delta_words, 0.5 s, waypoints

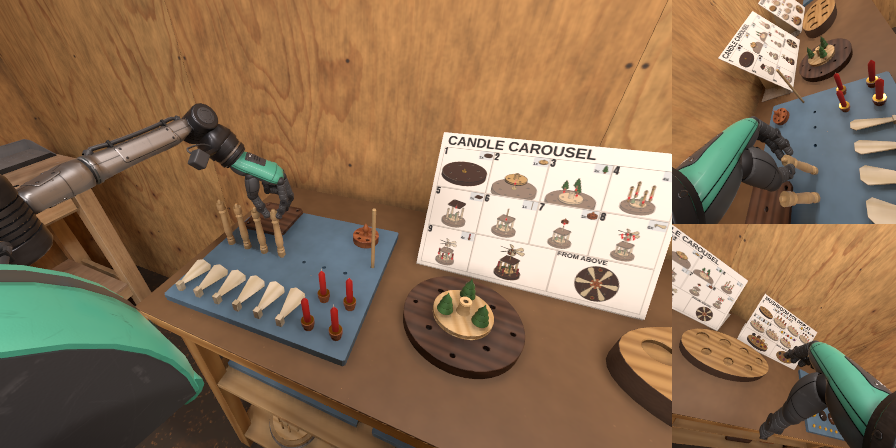R 540 176 -57, 15 97 20, 57 -25 78, 96, tips 15 -12 123, 21 106 124, 4 106 125, -13 107 122, -28 104 102. L -155 362 559, 0 100 1, -99 0 -11, 11, tips 15 -34 124, 23 -59 125, 6 -61 125, -10 -40 60, -21 -40 54. Base. Head 36 32. Camera 509, -3 58 81, 100 5 0

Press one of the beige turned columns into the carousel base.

R right 0 L right 66 up 49 away 9 close 11t500493498i499503499m500503499r500499498l500498497 B500500500
